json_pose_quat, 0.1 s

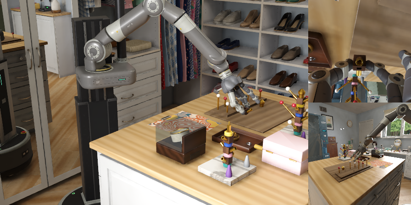R 525 603 85, 46 32 -83, -57 82 0, 23, tips 0 -25 176, 30 96 176, 0 21 178, -30 98 175. Base. Camera 2204 -436 823, -89 31 -34, 33 94 -2
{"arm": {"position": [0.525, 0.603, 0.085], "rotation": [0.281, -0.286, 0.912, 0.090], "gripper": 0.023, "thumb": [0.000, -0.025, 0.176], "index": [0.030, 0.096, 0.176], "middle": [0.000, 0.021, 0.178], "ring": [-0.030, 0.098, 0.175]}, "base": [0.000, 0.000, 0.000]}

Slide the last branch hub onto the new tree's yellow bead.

{"arm": {"position": [0.561, 0.574, 0.104], "rotation": [0.281, -0.278, 0.914, 0.087], "gripper": 0.008, "thumb": [0.000, -0.018, 0.173], "index": [0.030, 0.095, 0.176], "middle": [0.000, 0.009, 0.174], "ring": [-0.030, 0.096, 0.176]}}
